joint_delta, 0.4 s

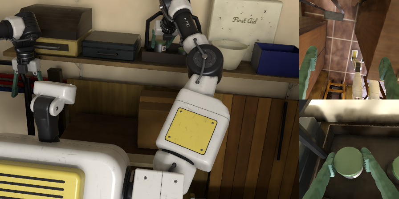R joints 161 19 -100 49 -74 14 112, 799 -226 402, 71 19 -67, 26 -97 0, 47. L joints 169 21 -132 80 -84 49 134, 593 291 187, 0 0 -100, 0 -100 0, 124. Torso joints 460. Camera -475 -285 743, 90 6 -44, 10 -99 6

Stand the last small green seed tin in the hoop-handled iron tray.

R477523512552518469524490 L501500499499499501499500
